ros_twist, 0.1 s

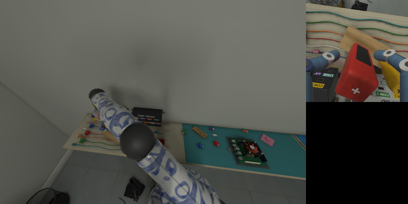R 228 560 180, -1 -6 -100, 7 100 -6, 68, tips 0 -42 146, 36 21 146, -36 21 147. Base. Head 25 45. Camera 14 186 754, 64 30 -71, 42 -91 0

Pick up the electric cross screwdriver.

twist: {linear: {x: -0.003, y: 0.000, z: -0.104}, angular: {x: 0.00, y: 0.00, z: 0.00}}
gripper: {position: 0.068}
thumb: {thumb_x: 0.000, thumb_y: 0.000, thumb_z: 0.000}
index: {index_x: 0.000, index_y: 0.000, index_z: 0.000}
middle: {middle_x: 0.000, middle_y: 0.000, middle_z: 0.000}
cmd_vel: {linear: {x: 0.000, y: 0.000}, angular: {z: 0.00}}
head: {pan: 0.00, tilt: 0.00}
